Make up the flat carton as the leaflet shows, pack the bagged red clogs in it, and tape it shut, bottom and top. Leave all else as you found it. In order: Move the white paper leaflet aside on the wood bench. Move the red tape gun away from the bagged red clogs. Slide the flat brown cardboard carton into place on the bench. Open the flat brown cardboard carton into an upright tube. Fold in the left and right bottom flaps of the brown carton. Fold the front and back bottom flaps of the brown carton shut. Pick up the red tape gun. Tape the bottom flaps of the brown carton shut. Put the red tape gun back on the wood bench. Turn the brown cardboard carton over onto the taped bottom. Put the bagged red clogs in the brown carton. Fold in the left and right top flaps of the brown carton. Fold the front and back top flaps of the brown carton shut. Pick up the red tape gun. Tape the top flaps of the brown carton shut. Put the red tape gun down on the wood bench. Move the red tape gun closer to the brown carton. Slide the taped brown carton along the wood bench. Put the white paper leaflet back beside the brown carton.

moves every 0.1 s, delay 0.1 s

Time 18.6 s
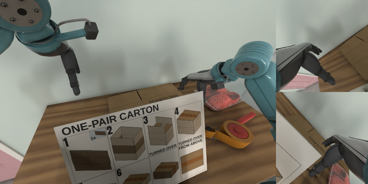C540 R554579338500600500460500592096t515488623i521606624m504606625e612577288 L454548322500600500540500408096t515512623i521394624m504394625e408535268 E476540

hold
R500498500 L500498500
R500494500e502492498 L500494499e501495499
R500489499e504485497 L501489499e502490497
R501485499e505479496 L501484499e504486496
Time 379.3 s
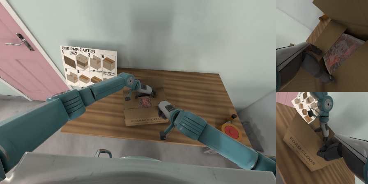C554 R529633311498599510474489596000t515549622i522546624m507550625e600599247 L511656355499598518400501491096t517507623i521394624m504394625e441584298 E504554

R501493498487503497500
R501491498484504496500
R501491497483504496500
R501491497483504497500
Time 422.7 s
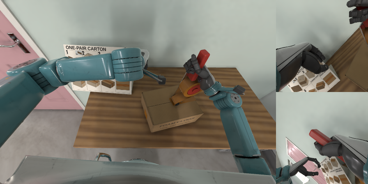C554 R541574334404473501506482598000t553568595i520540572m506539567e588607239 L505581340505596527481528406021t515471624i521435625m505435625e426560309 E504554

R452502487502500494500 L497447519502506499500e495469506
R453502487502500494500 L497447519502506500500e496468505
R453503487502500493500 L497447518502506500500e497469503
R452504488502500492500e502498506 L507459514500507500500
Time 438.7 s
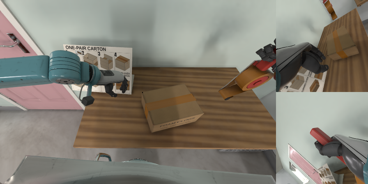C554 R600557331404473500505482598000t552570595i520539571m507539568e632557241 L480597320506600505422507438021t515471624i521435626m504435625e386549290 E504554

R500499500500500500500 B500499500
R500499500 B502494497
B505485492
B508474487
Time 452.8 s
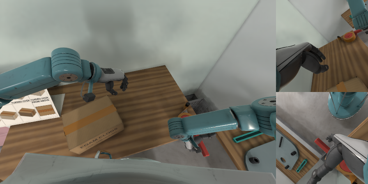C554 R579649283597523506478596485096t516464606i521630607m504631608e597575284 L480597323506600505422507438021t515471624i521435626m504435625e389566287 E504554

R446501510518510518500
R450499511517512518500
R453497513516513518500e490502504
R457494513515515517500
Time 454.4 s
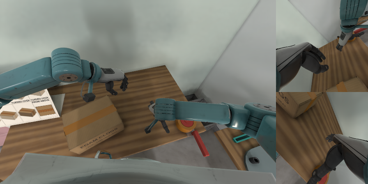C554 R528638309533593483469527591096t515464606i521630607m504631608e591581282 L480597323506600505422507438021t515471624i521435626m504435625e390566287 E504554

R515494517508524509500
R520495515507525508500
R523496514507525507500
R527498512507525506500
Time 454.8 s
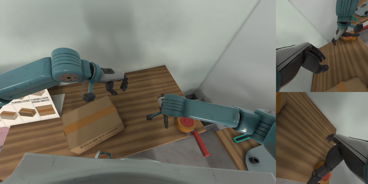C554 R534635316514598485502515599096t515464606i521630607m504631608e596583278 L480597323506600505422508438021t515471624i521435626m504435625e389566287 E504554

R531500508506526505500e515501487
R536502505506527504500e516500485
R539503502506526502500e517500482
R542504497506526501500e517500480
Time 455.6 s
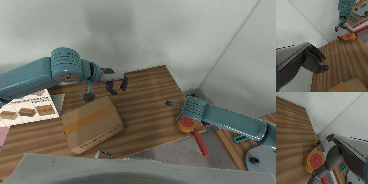C554 R561637318499600497563503577096t515464606i521630607m504631608e609583264 L480597323506600505422507438021t515471624i521435626m504435625e389566287 E504554

hold
R520504493502511499500
R538507488503520499500
R530506490503516500500
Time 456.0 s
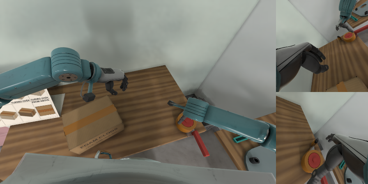C554 R567638316500600498571501570096t515464606i521630607m504631608e611583262 L480597323506600505422508438021t515471624i521435626m504435625e390565287 E504554

R511502496
hold
hold
R500517500500499499500
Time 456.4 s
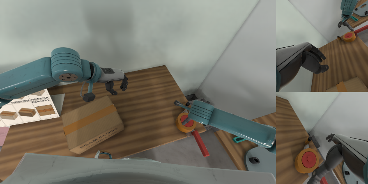C554 R572639314500600500577500563096t515464606i521630607m504631608e613583258 L480597323506600505422507438021t515471624i521435626m504435625e390566287 E504554

R500534499
R500538499500498500500e494509496
R501533500e495506498
R502528500
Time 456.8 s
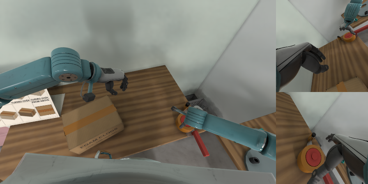C554 R572652314501600500576500565096t515464606i521630607m504631608e611586257 L480597323506600505422507438021t515471624i521435626m504435625e389566287 E504554

R501525499
R500523499
R500521499
R500513499
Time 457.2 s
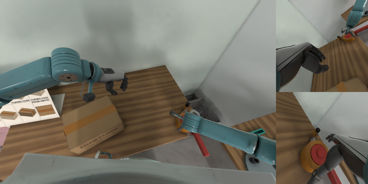C554 R573662314501600500576500565096t515464606i521630607m504631608e608589256 L480597323506600505422507438021t515471624i521435626m504435625e389566287 E504554

hold
R500500500
hold
Rt500502503i500496503m500497503
Rt500504505i500494505m500495504
Ri500494505m500495505
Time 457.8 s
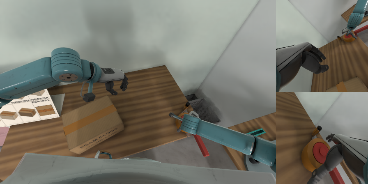C554 R572665313501600500576500565096t515464606i521629608m504630609e607590255 L480597323506600505422507438021t515471624i521435626m504435625e389566287 E504554

Rt500503503i500495504m500495504
Rt500503503i500495504m500495504
Rt500503502i500495504m500494504
Rt500503502i500495504m500495504
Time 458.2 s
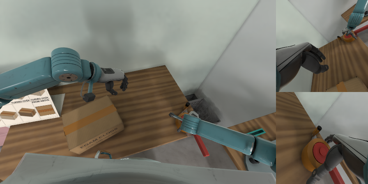C554 R572665313500600500576500565096t515469611i521622613m504624614e607590255 L480597323506600505422507438021t515471624i521435626m504435625e389566287 E504554

Rt500503502i500495504m500495504
Rt500503502i500494504m500495504
Rt500503502i500494504m500494504
Rt500504502i500493504m500494503
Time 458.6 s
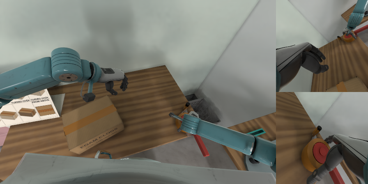C554 R572665313500600500576500565096t516473614i521616618m504617619e607590256 L480597323506600505422507438021t515471624i521435626m504435625e389566287 E504554

Rt500504502i500494503m500494503
Rt500504503i500498501m500495503
Rt500504503m500495503
Rt500504502m500495502
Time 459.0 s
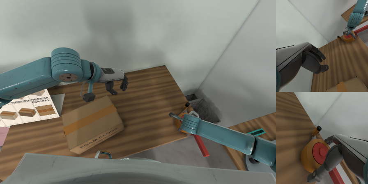C554 R573664314501600500576499565096t515478617i521611621m504610623e607590256 L480597323506600505422507438021t515471624i521435626m504435625e389566287 E504554

Rt500504502m500494501
Rt500506503m500495500
Rm500501500
Rt500505503
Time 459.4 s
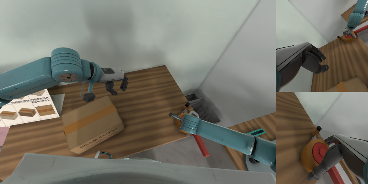C554 R573665313501600500576499565096t515482620i521612621m504605625e607590255 L480597323506600505422507438021t515471624i521435626m504435625e389566287 E504554

R500500500t500502502i500498501m500498501
Rt500507502i500493503m500494501
Rt501507501i500493502
Ri500494502m500496500
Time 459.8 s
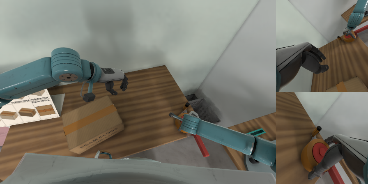C554 R572665313500600500576500565096t515483621i521611621m504605625e608590256 L480597323506600505422508438021t515471624i521435626m504435625e390566288 E504554

Rt500506501
Rt499505501i500496501m500496500
Rt499505502i500495502m500495501
Rt499506502i500494502
R500499500t499508502m500494501
R500494500t500510502i500494502
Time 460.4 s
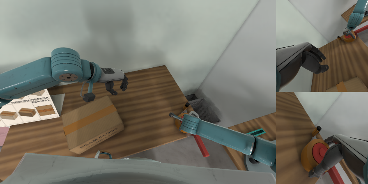C554 R573665314501600500576499565096t515486622i521608622m504604625e607590255 L480597323506600505422507438021t515471624i521435626m504435625e389566287 E504554

R500486500t500511502i500493502
R500476501m500492500
R499471501t499510502i500490503
R500479501t499510502i500489503m499490500e506492504
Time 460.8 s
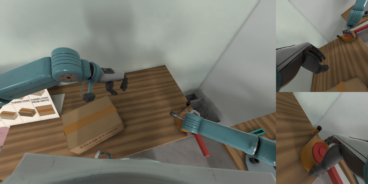C554 R572659313500600500576500565096t516489623i521609622m505605625e609589255 L480597323506600505422507438021t515471624i521435626m504435625e389566287 E504554

Rt499512502e502495504
R500498500
Rt499515503i500489504m500490501
R498499500500499500500
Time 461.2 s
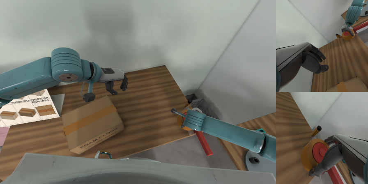C554 R572654314500600500576499565096t516489622i521608622m504604625e611587256 L480597323506600505422507438021t515471624i521435626m504435625e389566287 E504554

R493499501500493500500t498517503i500487504m500489501
R487499502499486500500t499519503i500486504
R484498503499482500500
R483498504500481500500t499521503i500485504m500488501
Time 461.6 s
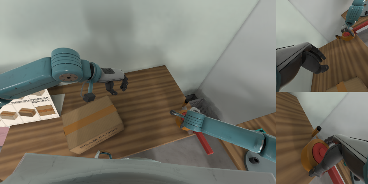C554 R570655314500600500569500572096t515488622i521608623m504604625e611586257 L480597323506600505422507438021t515471624i521435626m504435625e389566287 E504554

R483499504500481500500
R484499504500482500500t499522503i499483504m500486501
R484499503500482500500
R484500503500482500500t499524503i499481505m500484501e502495506
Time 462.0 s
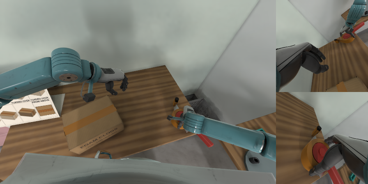C554 R562654316501600500547500588096t515490623i521609622m504605626e611585258 L480597323506600505422507438021t515471624i521435626m504435625e389566287 E504554

R483499504500482500500e501494507
R483499504500482500500t499527503i500480505e500495506
R482499504500482500500i500478505m500483501e500496506
R483499504500482501500t499529502i500477505m500482500e500496507
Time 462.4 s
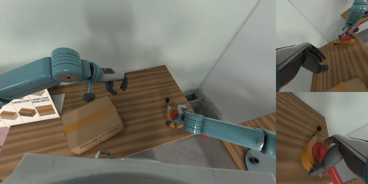C554 R555655317501600500521500598096t515489623i521609622m504606626e611584260 L480597323506600505422507438021t515471624i521435626m504435625e389566287 E504554

R483498504500482501500e500495507
R484498503500482500500t499531502i499477505m500481500e500495507
R483499503500482500500e499495508
R484499503500482500500t499530502i499475506m500479501e498495509
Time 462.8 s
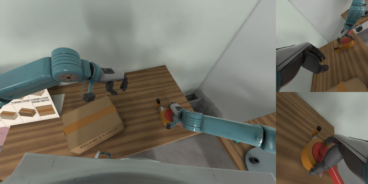C554 R548655319501600500494500600096t516491623i521609622m504606625e611582263 L480597323506600505422507438021t515471624i521435626m504435625e389566287 E504554

R484499503500482500500e498494510
R483499503500482500500
R483498504500482500500
R484498504500482500500
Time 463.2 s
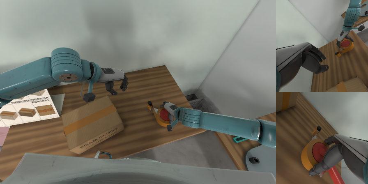C554 R541655320501600500468500595096t516490623i521610622m504606625e610580267 L480597323506600505422507438021t515471624i521435626m504435625e389566287 E504554

R485498504500482500500
R484499503500481501500
R484499503500482500500
R484499504500482500500
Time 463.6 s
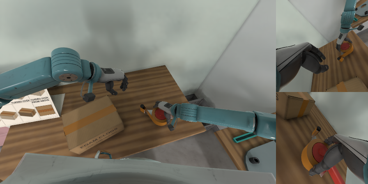C554 R534655322501600500443500582096t516490623i521610622m504606626e608577273 L480597323506600505422507438021t515471624i521435626m504435625e389566287 E504554

R484501504499482500500e487486522
R485505504500483500500e485487522
R489511503500489500500e486495515
R495516501500494500500t498530502i499474505e489503507
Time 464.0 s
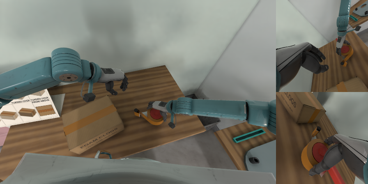C554 R527657324501600500424501564096t516490623i521609622m504606626e603572281 L480597323506600505422507438021t515471624i521435626m504435625e389566287 E504554

R498517500e492507501
R499515499e493509499
R500509500e497506499
Re499502499
